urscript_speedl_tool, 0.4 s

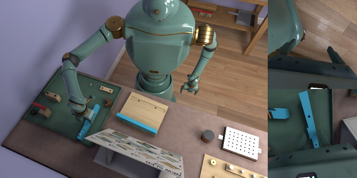R -288 995 427, 0 100 0, 93 0 -37, 43. L 422 1455 866, 0 100 0, 99 0 -17, 110. Base. Camera 1871, -3 85 53, 100 3 0

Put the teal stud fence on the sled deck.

speedl(in_tool([0.002, 0.003, 0.053, 0.00, -0.01, 0.00]), a=5) # right
rq_move(155) # right
speedl(in_tool([0.000, 0.000, 0.000, 0.00, 0.00, 0.00]), a=5) # left
rq_move(0) # left
set_base([0.000, 0.000, 0.000])
